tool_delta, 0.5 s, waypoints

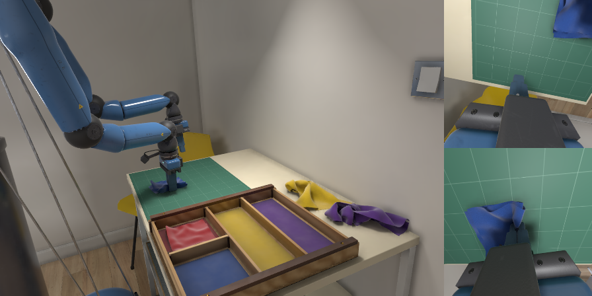R -222 479 1047, -3 100 5, 50 6 -86, 6. L -205 406 1285, 14 99 -10, -91 8 -41, 0. Base. Camera 1286, -2 31 95, 100 7 0

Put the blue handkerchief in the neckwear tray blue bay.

R499498502500500500494 L500500500 B500500500
